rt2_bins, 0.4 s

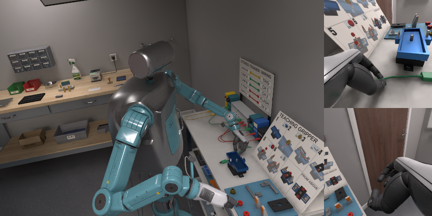R 400 -361 262, 39 60 -70, 84 -54 0, 12, tips 17 28 106, 18 66 108, 6 43 74. L 436 199 12, -22 -47 -85, -91 42 0, 0, tips 17 -39 122, 17 -54 123, 6 -44 65. Base. Camera 425 -960 933, -30 84 -45, 95 28 -13

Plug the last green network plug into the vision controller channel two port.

0 128 128 128 128 128 128 224 128 128 128 128 128 128 128 128 128 104 161 129 129 128 158 255 127 134 131 126 123 131 128 127 127 128 128 128
